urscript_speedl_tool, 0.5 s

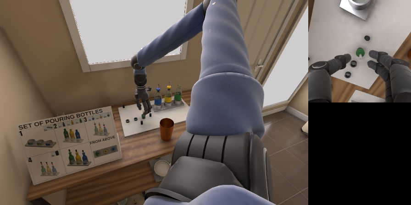R -81 615 745, 1 100 -1, 67 -1 -74, 45, tips 0 -34 177, 15 33 178, -15 33 178. Base. Head -57 36. Camera 703, 0 59 80, 100 0 0

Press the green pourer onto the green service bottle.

speedl(in_tool([0.001, 0.000, 0.072, 0.00, 0.00, 0.00]), a=5)
rq_move(211)
set_thumb([0.000, 0.016, 0.000])
set_index([0.000, -0.015, 0.000])
set_middle([0.000, -0.015, 0.000])
set_base([0.000, 0.000, 0.000])
set_head([0.00, 0.00])
